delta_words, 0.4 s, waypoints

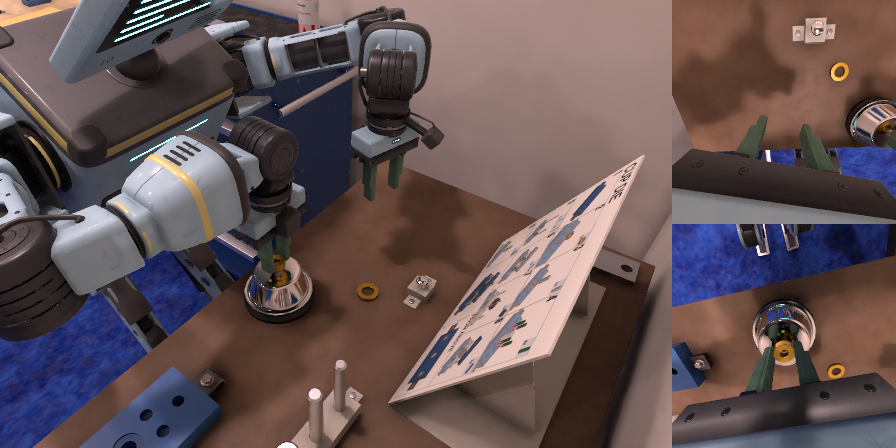R -96 544 540, 0 100 0, 58 0 81, 27. L 82 501 677, 0 100 0, -79 0 -61, 46. Base. Camera 638, 0 66 75, 100 0 0

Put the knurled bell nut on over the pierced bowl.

R left 1 down 2 away 1 tipaway 0 close 27 L right 0 tipaway 0 B500500500
